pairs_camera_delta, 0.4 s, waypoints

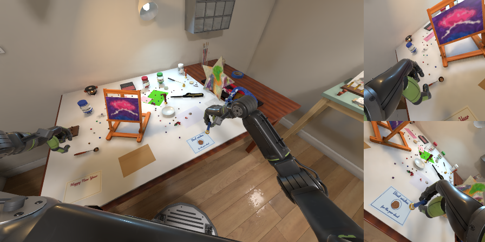R 143 14 623, 0 63 78, -59 -63 51, 6, tips 15 34 124, 24 56 125, 6 55 126, -10 43 56, -22 42 51. L -477 100 519, 10 61 79, 30 73 -61, 11, tips 17 -28 107, 17 -66 108, 6 -43 74, -10 -40 66, -21 -40 59. Base. Head 10 48. Camera 592, 0 -67 -74

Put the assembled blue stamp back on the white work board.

R: position x=+53 y=-39 z=+37 rotation rx=-0.3 ry=+2.4 rz=+1.7 grip=-6 thumb thumb_x=+1 thumb_y=+11 thumb_z=-3 index index_x=-2 index_y=-7 index_z=-3 middle middle_x=+0 middle_y=-4 middle_z=-2 ring ring_x=+0 ring_y=-1 ring_z=+0 little little_x=+1 little_y=-1 little_z=+1 | L: position x=+0 y=+0 z=+0 thumb thumb_x=+0 thumb_y=+1 thumb_z=+0 index index_x=+0 index_y=-1 index_z=-1 middle middle_x=+0 middle_y=+0 middle_z=+0 ring ring_x=+0 ring_y=+0 ring_z=+0 little little_x=+0 little_y=+0 little_z=+0 | base forward=+0 left=+0 turn_left=+0.0 | head pan=-0.1 tilt=+0.0
